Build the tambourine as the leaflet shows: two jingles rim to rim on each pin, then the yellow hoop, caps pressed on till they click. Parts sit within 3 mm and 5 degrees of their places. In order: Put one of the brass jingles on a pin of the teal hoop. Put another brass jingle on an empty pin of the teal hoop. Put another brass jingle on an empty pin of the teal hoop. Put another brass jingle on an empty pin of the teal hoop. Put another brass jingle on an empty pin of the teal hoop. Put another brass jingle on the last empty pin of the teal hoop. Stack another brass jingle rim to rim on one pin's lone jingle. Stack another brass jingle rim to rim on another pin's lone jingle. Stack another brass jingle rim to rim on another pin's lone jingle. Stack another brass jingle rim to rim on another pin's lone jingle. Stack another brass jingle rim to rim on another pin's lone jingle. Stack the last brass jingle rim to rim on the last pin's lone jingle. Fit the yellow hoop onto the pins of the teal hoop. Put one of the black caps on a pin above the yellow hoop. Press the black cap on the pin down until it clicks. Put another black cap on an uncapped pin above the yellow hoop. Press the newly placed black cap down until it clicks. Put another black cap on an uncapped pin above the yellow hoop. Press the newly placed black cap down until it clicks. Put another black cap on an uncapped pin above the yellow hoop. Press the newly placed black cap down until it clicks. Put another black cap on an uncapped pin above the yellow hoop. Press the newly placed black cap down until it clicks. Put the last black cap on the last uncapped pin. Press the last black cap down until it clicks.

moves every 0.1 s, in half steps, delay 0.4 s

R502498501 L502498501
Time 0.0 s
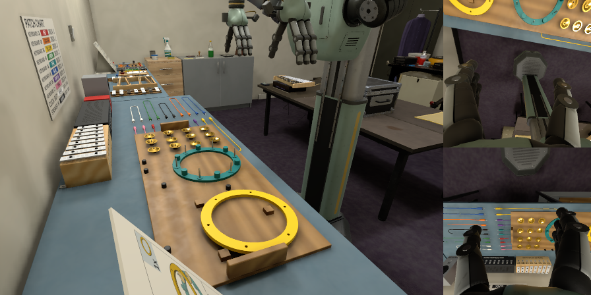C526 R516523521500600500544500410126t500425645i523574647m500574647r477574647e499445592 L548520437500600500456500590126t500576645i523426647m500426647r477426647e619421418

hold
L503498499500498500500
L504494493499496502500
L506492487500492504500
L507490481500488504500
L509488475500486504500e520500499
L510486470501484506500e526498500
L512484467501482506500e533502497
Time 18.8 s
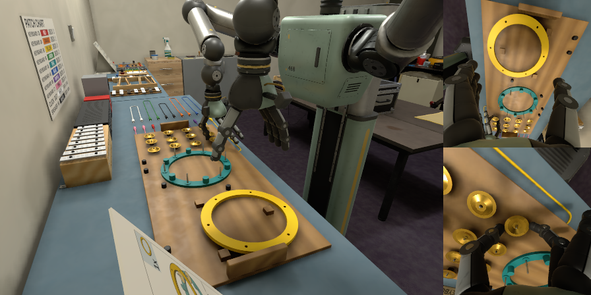C526 R495597471503600499587497451041t500469645i523603629m500528647r477603629e476489534 L516556366500600500410500457126t500576645i523426647m500426647r477426647e588470353

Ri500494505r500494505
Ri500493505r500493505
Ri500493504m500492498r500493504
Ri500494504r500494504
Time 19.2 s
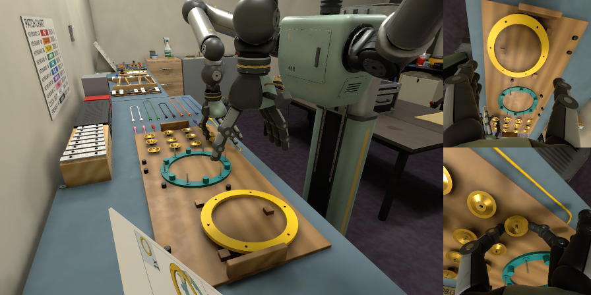C526 R495597471503600499587497451039t500470645i523598633m500527646r477598633e476489534 L516556366500600500410500457126t500576645i523426647m500426647r477426647e588470353

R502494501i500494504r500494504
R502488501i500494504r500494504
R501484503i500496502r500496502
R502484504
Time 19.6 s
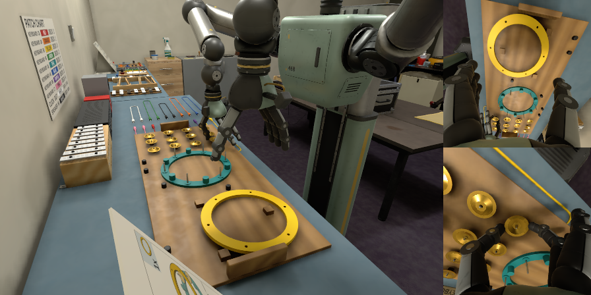C526 R495597471503600499587497451039t500470645i523591638m500527646r477591638e476489534 L516556366500600500410500457126t500576645i523426647m500426647r477426647e588470353

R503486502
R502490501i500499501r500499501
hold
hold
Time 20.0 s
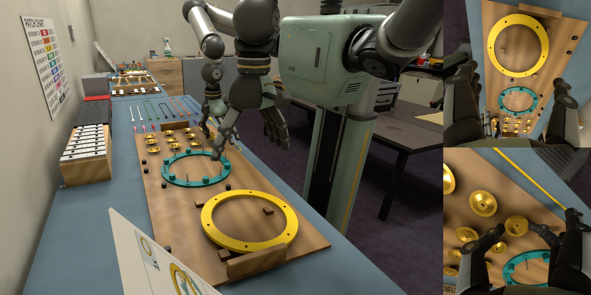C526 R495595471503600499587497451039t500470645i523584642m500527646r477584642e477488535 L516556366500600500410500457126t500576645i523426647m500426647r477426647e588470353

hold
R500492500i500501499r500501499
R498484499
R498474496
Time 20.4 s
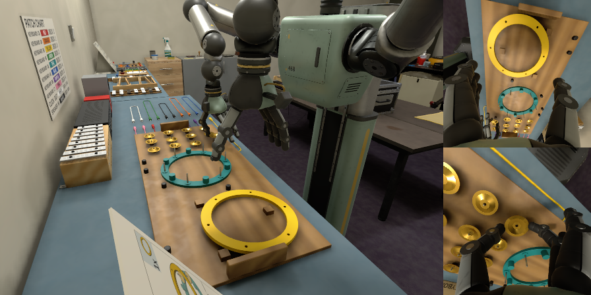C526 R495593471503600499587497451039t500470645i523583643m500527646r477583643e477487535 L516556366500600500410500457126t500576645i523426647m500426647r477426647e588470353

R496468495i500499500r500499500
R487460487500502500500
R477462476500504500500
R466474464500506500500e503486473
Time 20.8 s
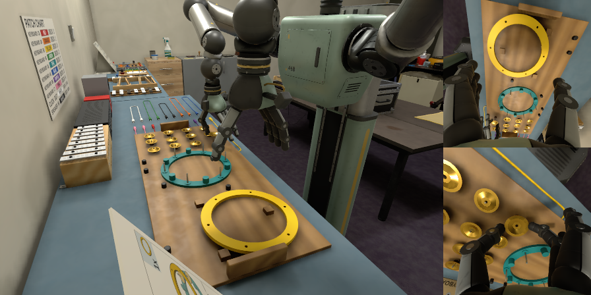C526 R495591471503600499587497451039t500470645i523583643m500527646r477583643e477486536 L516556366500600500410500457126t500576645i523426647m500426647r477426647e588470353

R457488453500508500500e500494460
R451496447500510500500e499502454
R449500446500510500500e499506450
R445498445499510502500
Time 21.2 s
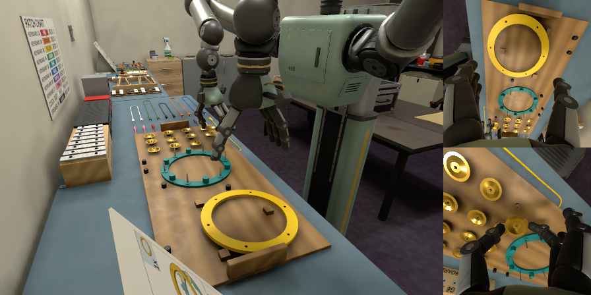C526 R491583467503600499586497449039t500470645i523582643m500527646r477582643e479482535 L516556366500600500410500457126t500576645i523426647m500426647r477426647e588470353

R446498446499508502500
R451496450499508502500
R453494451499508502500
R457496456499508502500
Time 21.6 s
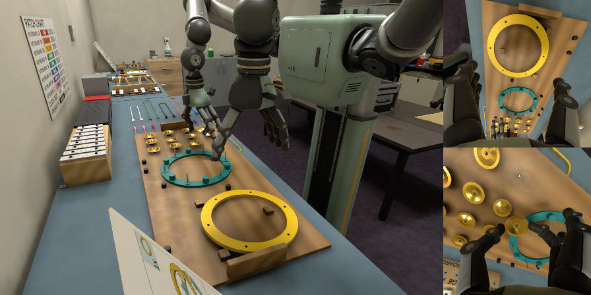C526 R480583455503600499582497443039t500470645i523582643m500527646r477582643e479482526 L516557366500600500410500457126t500576645i523426647m500426647r477426647e588470353

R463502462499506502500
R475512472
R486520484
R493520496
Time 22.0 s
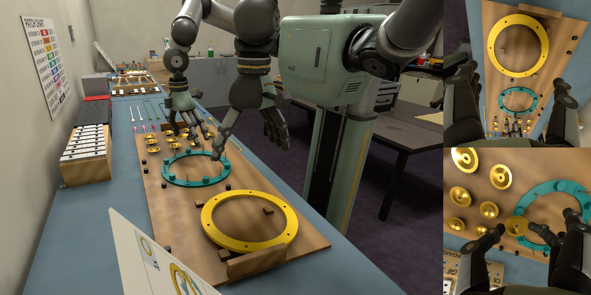C526 R470582445503600499579497439039t500470645i523582643m500527646r477582643e479483515 L516556366500600500410500457126t500576645i523426647m500426647r477426647e588470353

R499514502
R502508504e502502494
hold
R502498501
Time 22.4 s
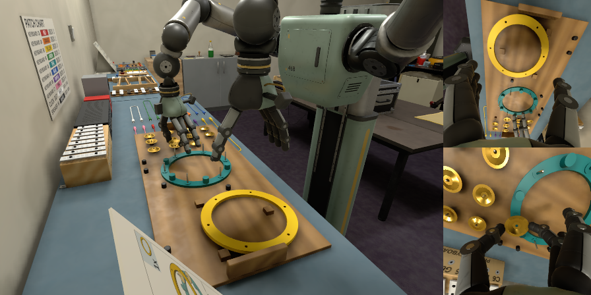C526 R464585438502600498578497437039t500470645i523582643m500527646r477582643e480487508 L516557366500600500410500457126t500576645i523426647m500426647r477426647e589470353

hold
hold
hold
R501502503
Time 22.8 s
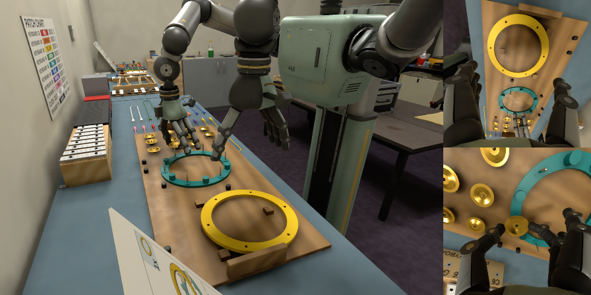C526 R464587438502600498578497437039t500470645i523582643m500527646r477582643e480487507 L516556366500600500410500456126t500576645i523426647m500426647r477426647e589470353

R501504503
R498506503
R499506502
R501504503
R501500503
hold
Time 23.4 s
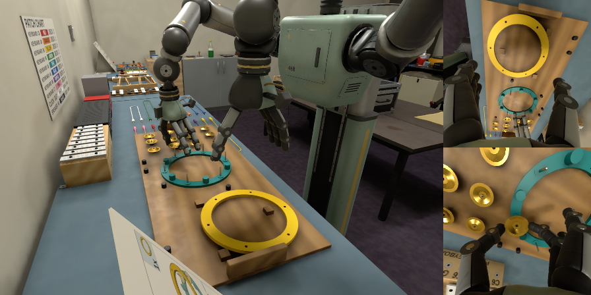C526 R463588438502600498578497437039t500470645i523582643m500527646r477582643e480487507 L516556366500600500410500457126t500576645i523426647m500426647r477426647e589470353

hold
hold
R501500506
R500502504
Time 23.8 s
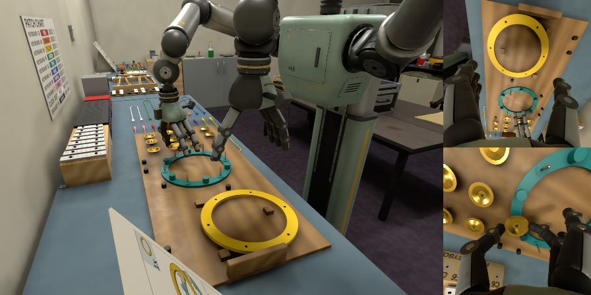C526 R463589438502600498578497437039t500470645i523582643m500527646r477582643e480488507 L516556366500600500410500457126t500576645i523426647m500426647r477426647e589470353

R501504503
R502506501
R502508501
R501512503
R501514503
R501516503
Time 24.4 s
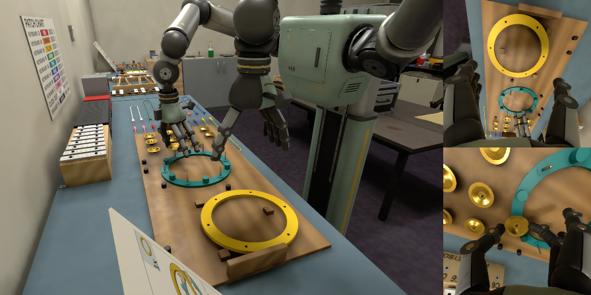C526 R463590438502600498578497437039t500470645i523582643m500527646r477582643e479489507 L516556366500600500410500457126t500576645i523426647m500426647r477426647e589470353

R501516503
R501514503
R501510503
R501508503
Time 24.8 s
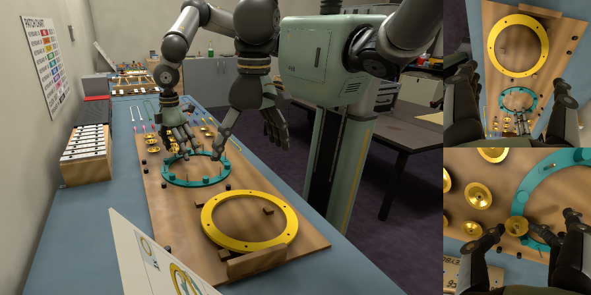C526 R463593438502600498578497437039t500470645i523582643m500527646r477582643e479490506 L516556366500600500410500457126t500576645i523426647m500426647r477426647e589470353

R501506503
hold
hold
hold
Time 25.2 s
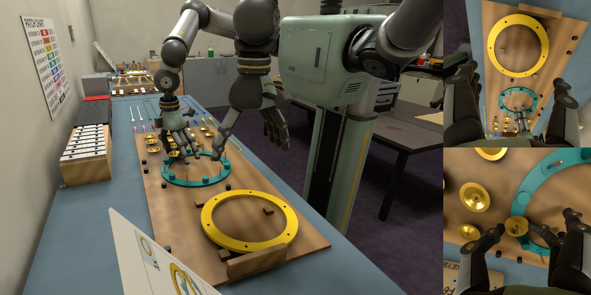C526 R463596438502600498578497437039t500470645i523582643m500527646r477582643e478492506 L516556366500600500410500457126t500576645i523426647m500426647r477426647e589470353

Rt500503499m500496499
Rt500501500m500499500
Rt500499500m500501500
Rt500499500
Rt500498500m500501500
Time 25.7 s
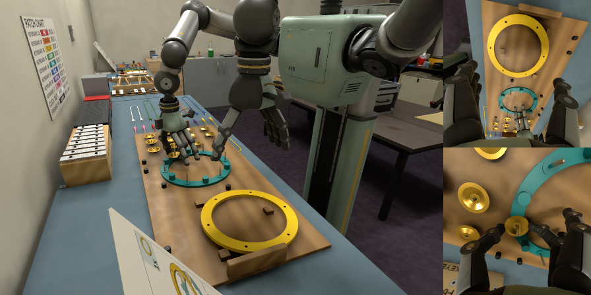C526 R463597438502600498578497437039t500470645i523582643m500527646r477582643e478493506 L516556366500600500410500457126t500576645i523426647m500426647r477426647e589470353

Rt500498500m500501500
Rt500495500i500501499m500505500r500501499
Rt500495500i500511494m500506500r500511494
Ri500513492r500513492
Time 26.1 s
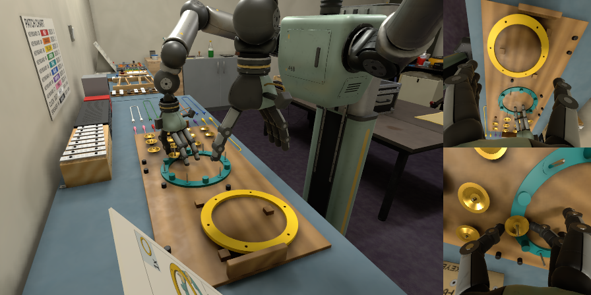C526 R463597438502600498578497437042t500469645i523582643m500529647r477582643e478493506 L516556366500600500410500457126t500576645i523426647m500426647r477426647e589470353

Ri500513492r500513492
Ri500511492r500511492
Ri500509493r500509493
hold
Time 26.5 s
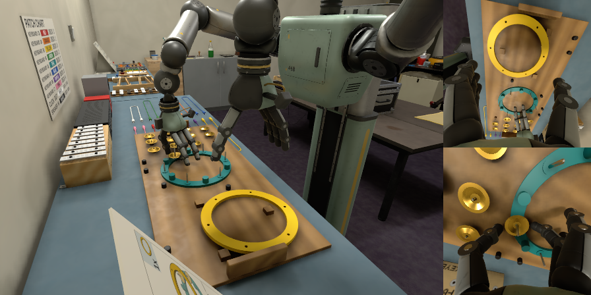C526 R463597438502600498578497437050t500465645i523587640m500533647r477587640e478493506 L516556366500600500410500457126t500576645i523426647m500426647r477426647e589470353

hold
R503492502
R503484502i500501499r500501499
R501470503
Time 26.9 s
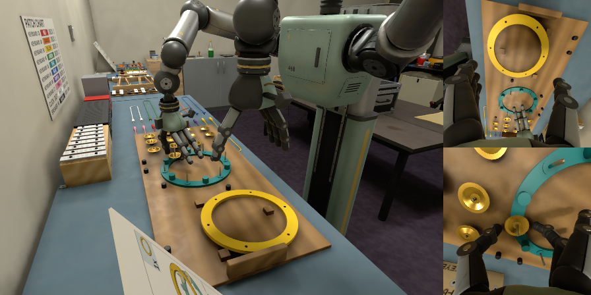C526 R463597438502600498578497437053t500464645i523600631m500534647r477600631e478493506 L516556366500600500410500457126t500576645i523426647m500426647r477426647e589470353

R500458504
R499454513500494500500
R500456526501488498500
R497470546500484500500e501472536
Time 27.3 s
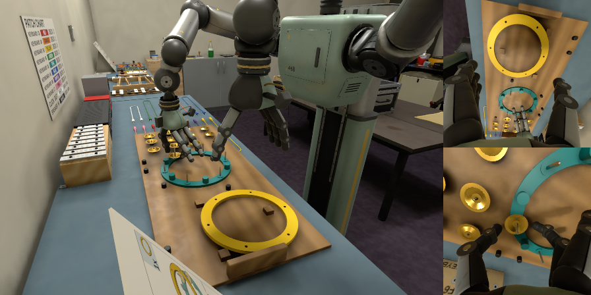C526 R463594438502600498578497437053t500464645i523602629m500535647r477602629e478492506 L516556366500600500410500457126t500576645i523426647m500426647r477426647e589470353

R492488564500480500500e496480550
R491500573500476500500e493488555
R492508568500476500500e495496552
R495524552501482498500e493508533
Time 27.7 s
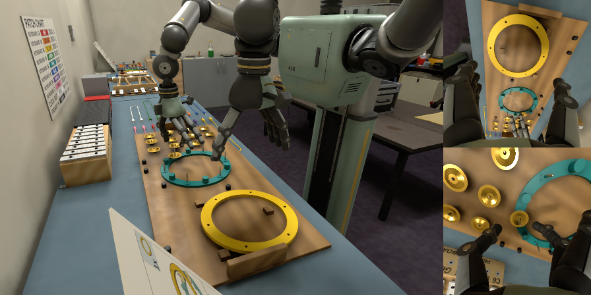C526 R463585441502600498581497442053t500464645i523603629m500535647r477603629e479487509 L516556366500600500410500457126t500576645i523426647m500426647r477426647e589470353

R498540529501490498500e490522512
R498546511500496500500e491526496
R500544504
R502530501
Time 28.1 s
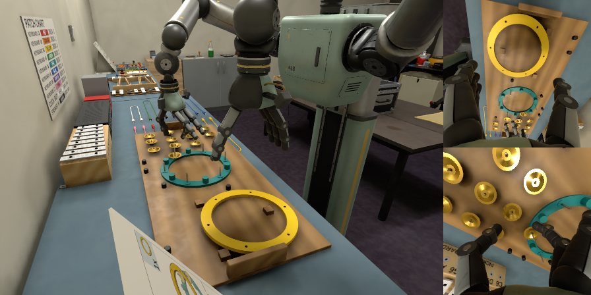C526 R461586456502600499590497456053t500464645i523603629m500535647r477603629e478483522 L516557366500600500410500457126t500576645i523426647m500426647r477426647e589470353

R503516502
R502506501
hold
hold
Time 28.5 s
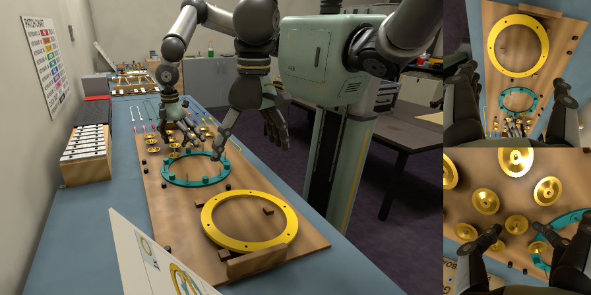C526 R460596458503600499591497459053t500464645i523603629m500535647r477603629e477488523 L516557366500600500410500456126t500576645i523426647m500426647r477426647e589470353

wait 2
Rt500504500m500497500
Rt500505500m500495500
hold
Rt500505500m500495500
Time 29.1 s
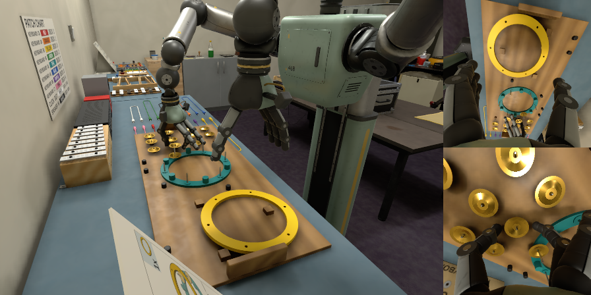C526 R460597458503600499591497459053t500464645i523603629m500535647r477603629e476489522 L516556366500600500410500457126t500576645i523426647m500426647r477426647e589470353

Rt500505500m500495500
Rt500505500m500495500
Rt500502499m500497499
Rt500504499i500496503m500493498r500496503
Rt500505499i500494505m500491498r500494505
Rt500506499i500494505r500494505
Ri500494505r500494505
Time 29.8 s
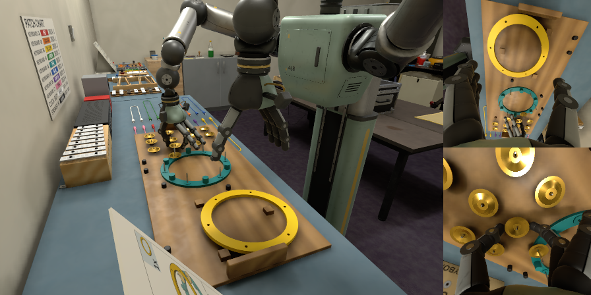C526 R460597458503600499591497459042t500470645i523603629m500529647r477603629e476489523 L516556366500600500410500457126t500576645i523426647m500426647r477426647e589470353

Ri500494505r500494505
Ri500493505r500493505
R501496503i500493504r500493504
R501492503
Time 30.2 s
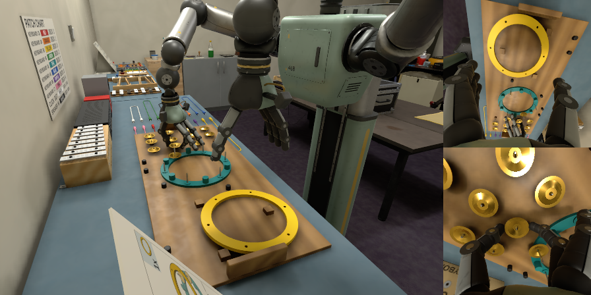C526 R460597458503600499591497459040t500470645i523597633m500528646r477597633e476489523 L516556366500600500410500457126t500576645i523426647m500426647r477426647e589470353

R501484503i500495503r500495503
R502474501i500494503r500494503
R502464501
R503458499
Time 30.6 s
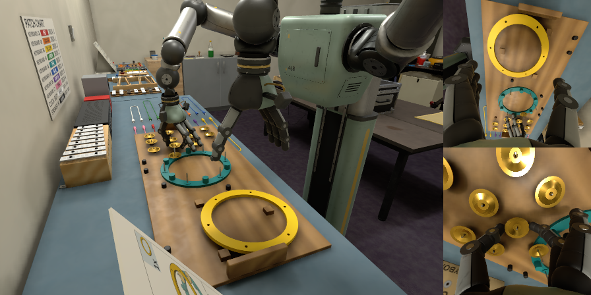C526 R460597458503600499591497459040t500470645i523589639m500528646r477589639e476489523 L516556366500600500410500457126t500576645i523426647m500426647r477426647e589470353

R507456493
R516456479
R529468466500498500500
R540484457500496500500e508490458
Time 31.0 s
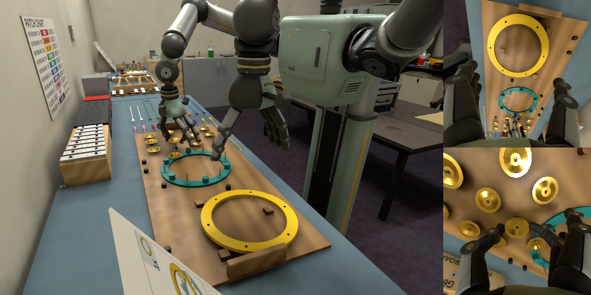C526 R460591458503600499591497459040t500470645i523583642m500528647r477583642e477487524 L516556366500600500410500457126t500576645i523426647m500426647r477426647e589470353

R547496449500494500500e509496449
R548500443500492500500e510502444
R550500442500492500500e512504441
R550496442500492500500e513502442
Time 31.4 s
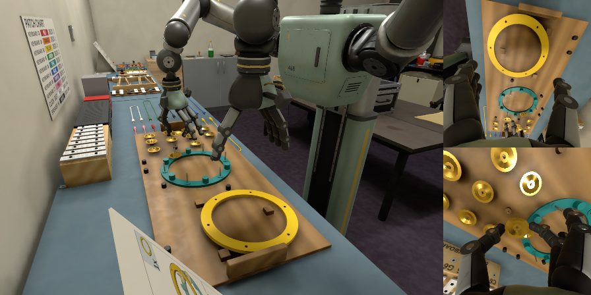C526 R464583452503600499591497460040t500470645i523582642m500528647r477582642e479482522 L516556366500600500410500457126t500576645i523426647m500426647r477426647e589470353

R550496442498492499500e516504441
R551496440498492499500
R550498442500492500500
R548498443500492500500
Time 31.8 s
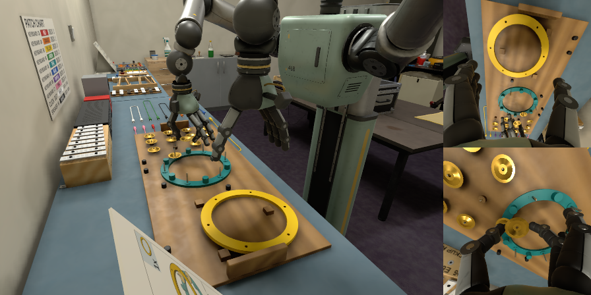C526 R474584439503600499594497465040t500470645i523582642m500528647r477582642e481482510 L516556366500600500410500457126t500576645i523426647m500426647r477426647e588470353

R547500445498492499500
R545498448497492501500
R543496452
R541498455500498500500
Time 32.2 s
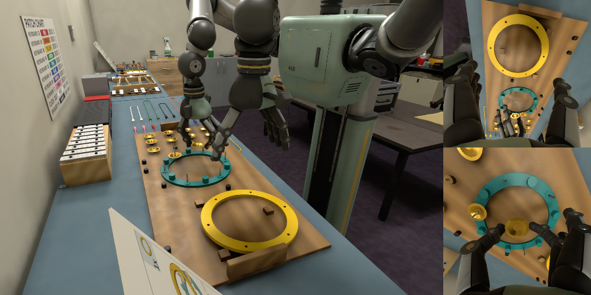C526 R485583426503600500596497471040t500470645i523582642m500528647r477582642e485482498 L516556366500600500410500457126t500576645i523426647m500426647r477426647e589470353

R537502462500498500500
R533508467
R525516476e518510469
R513522487
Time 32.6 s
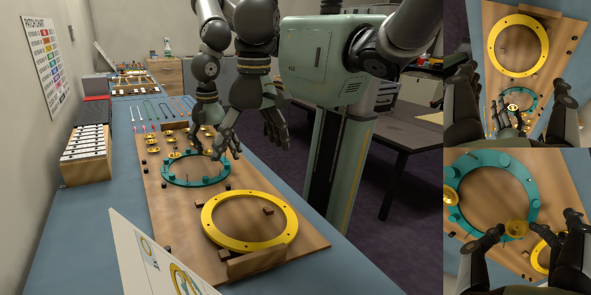C526 R495583414503600499597497475040t500470645i523582642m500528647r477582642e490484487 L516556366500600500410500457126t500576645i523426647m500426647r477426647e588470353

R504522498
R502516504
R501506506
hold
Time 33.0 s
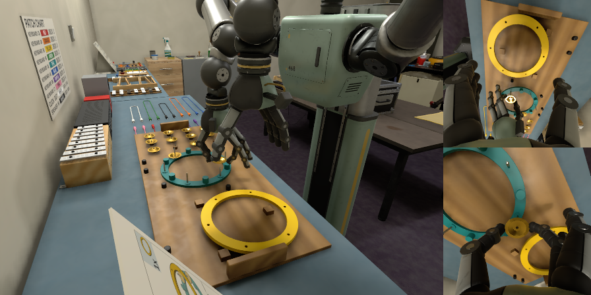C526 R501586407503600500597497476040t500470645i523582642m500528647r477582642e495486479 L516556366500600500410500457126t500576645i523426647m500426647r477426647e588470353

R501498503
hold
hold
hold
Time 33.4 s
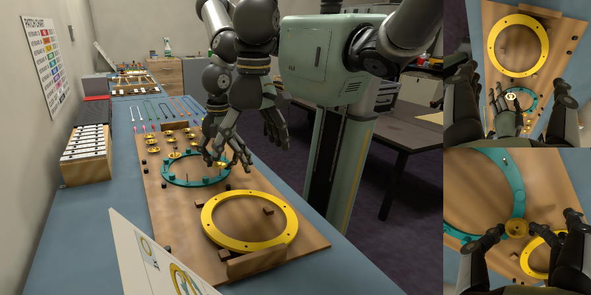C526 R501589407503600499597497476040t500470645i523582642m500528647r477582642e495488478 L516557366500600500410500457126t500576645i523426647m500426647r477426647e588470353

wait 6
R502500504
R503500507
R504502505
R502502504
R501502503
R501504503
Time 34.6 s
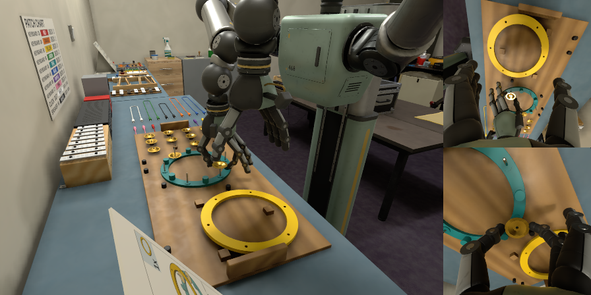C526 R501589407503600499597497476040t500470645i523582642m500528647r477582642e495488478 L516556366500600500410500457126t500576645i523426647m500426647r477426647e588470353

R501506503
R501510503
R501514503
R502516504
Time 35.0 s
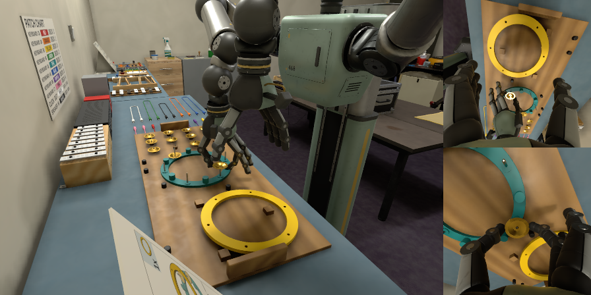C526 R501590408503600499597497476040t500470645i523582642m500528647r477582642e494488478 L516556366500600500410500457126t500576645i523426647m500426647r477426647e588470353

R501516506
R500514504
R501512503
R502508501t500504500i500501500r500501500
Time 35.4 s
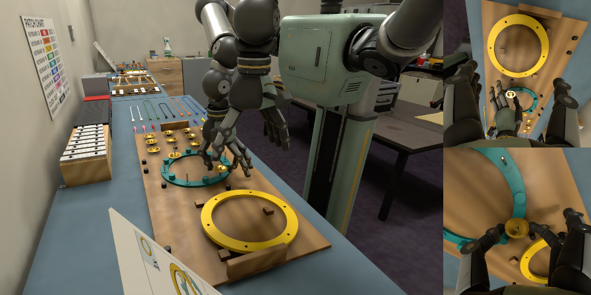C526 R501593408503600499597497476040t500470645i523582642m500528647r477582642e494490477 L516556366500600500410500457126t500576645i523426647m500426647r477426647e588470353

R502506501t500504500i500503499m500498500r500503499
Ri500504498m500498500r500504498
R501500503t500503500i500504498m500497500r500504498
Rt500503500
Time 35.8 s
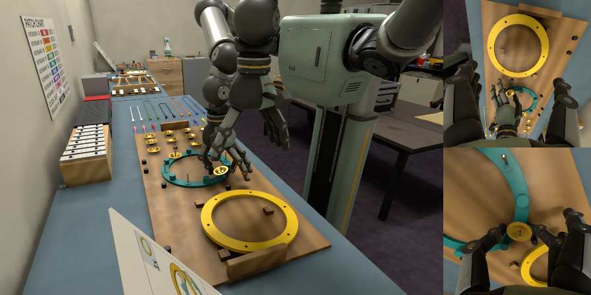C526 R501596408503600499597497476029t500474644i523582642m500521645r477582642e494492477 L516556366500600500410500457126t500576645i523426647m500426647r477426647e588470353

Ri500503498r500503498
Rm500497500
Ri500502498r500502498
Rt500502499i500502499r500502499
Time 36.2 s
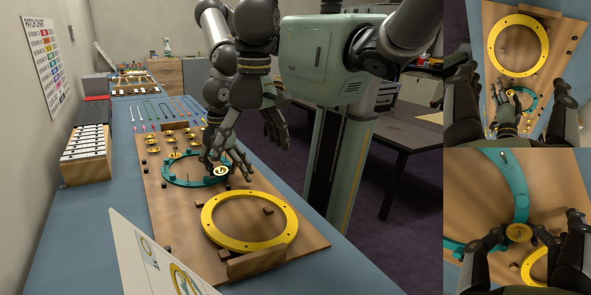C526 R501597408503600499597497476025t500477644i523587641m500520645r477587641e494493477 L516556366500600500410500457126t500576645i523426647m500426647r477426647e588470353

hold
Rt500501500i500500501m500499500r500500501
Rt500499500i500498501m500501500r500498501
hold
Rt500498500m500502500
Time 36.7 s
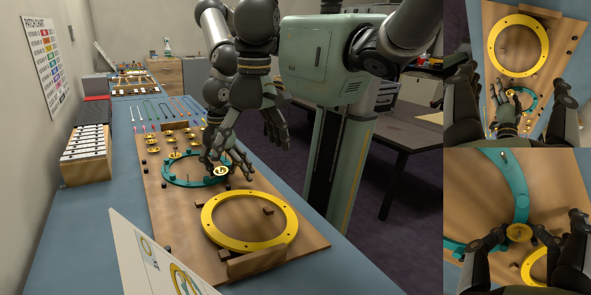C526 R501597408503600499597497476024t500478645i523589639m500519646r477589639e494493477 L516556366500600500410500456126t500576645i523426647m500426647r477426647e588470353

Rt500498500
Rt500496500m500504500
Rt500493500i500506497m500507500r500506497
Rt500490500i500509494m500510500r500509494
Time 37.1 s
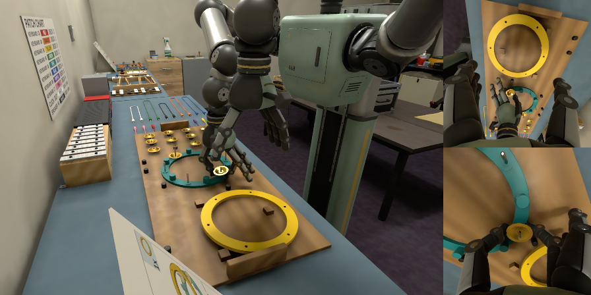C526 R501597408503600499597497476025t500478644i523588640m500520646r477588640e494493477 L516556366500600500410500457126t500576645i523426647m500426647r477426647e588470353

Rt500489500i500511492m500511500r500511492
Ri500506495r500506495
hold
hold
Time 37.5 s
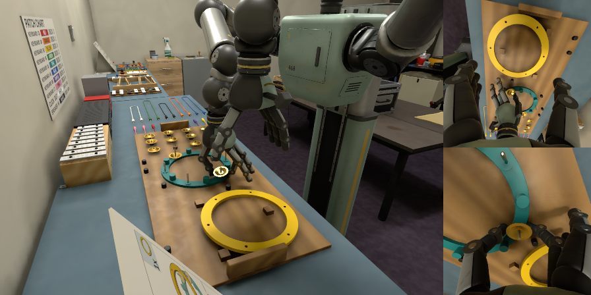C526 R501597408503600499597497476032t500474645i523589639m500523646r477589639e494493477 L516556366500600500410500457126t500576645i523426647m500426647r477426647e588470353

Ri500504497r500504497
hold
Ri500504496r500504496
Ri500503497r500503497
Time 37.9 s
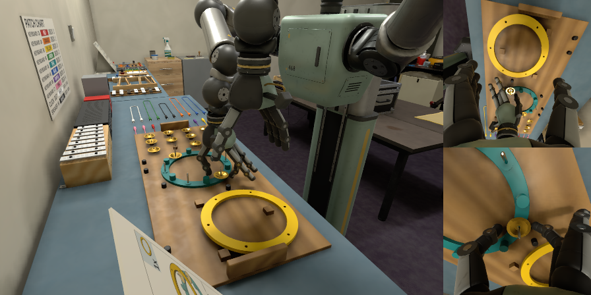C526 R501597408503600499597497476052t500464645i523597634m500534646r477597634e494493477 L516556366500600500410500457126t500576645i523426647m500426647r477426647e588470353

hold
Ri500502498r500502498
hold
R502496501
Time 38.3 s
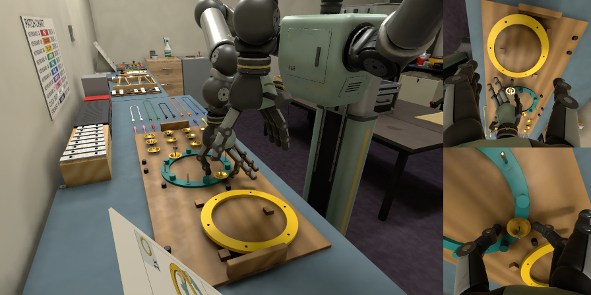C526 R501597408503600499597497476053t500464645i523600631m500534646r477600631e494493477 L516556366500600500410500457126t500576645i523426647m500426647r477426647e588470353

R502492501
R503486502
R503480502
R503474502
R502468504
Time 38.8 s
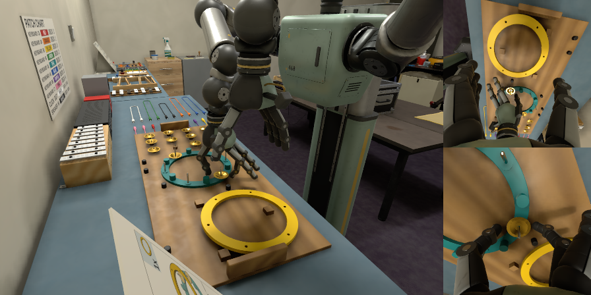C526 R501596407503600499597497476053t500464645i523602629m500534646r477602629e494493477 L516556366500600500410500457126t500576645i523426647m500426647r477426647e588470353

R504462505
R502460508
R495470523
R486482541
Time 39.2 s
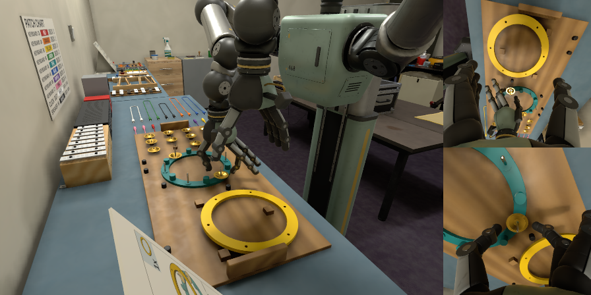C526 R501592407503600499597497476053t500464645i523602629m500534646r477602629e494490477 L516556366500600500410500457126t500576645i523426647m500426647r477426647e588470353

R479492551500498500500e480486539
R476496556500496500500e479486544
R477498559500494500500e478490545
R477498561500490500500
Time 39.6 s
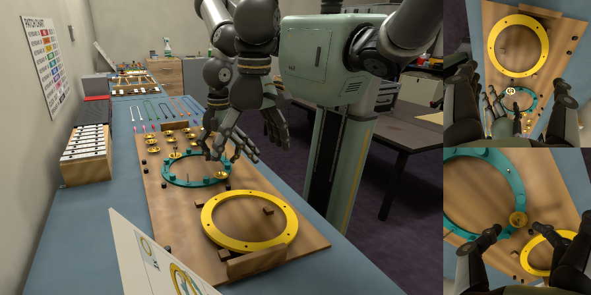C526 R501585411503600499597497476053t500464645i523602629m500534646r477602629e493486480 L517556366500600500410500457126t500576645i523426647m500426647r477426647e588470353

R476498563500488500500
R475498565501488498500
R474500569501488498500
R473500571500488500500
